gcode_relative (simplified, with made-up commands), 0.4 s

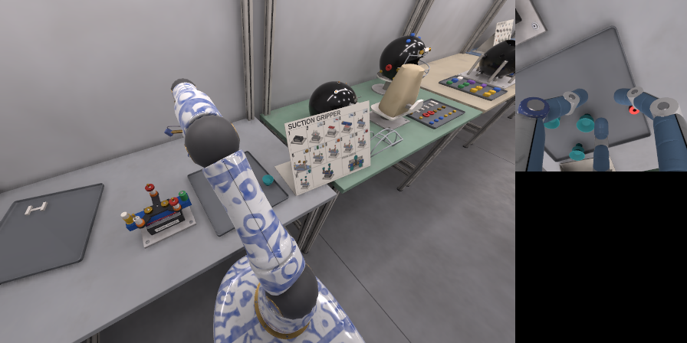R 610 18 149, 0 1 -100, 63 -78 -1, 37, tips 0 -26 147, 23 13 147, -23 14 146. Base. Head -30 47. Camera 9 111 657, 59 -34 -73, -50 -87 0

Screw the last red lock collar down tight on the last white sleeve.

G91 G1 X20.8 Y-64.3 Z-23.3 A-0.1 B-0.1 C25.4 S36.2
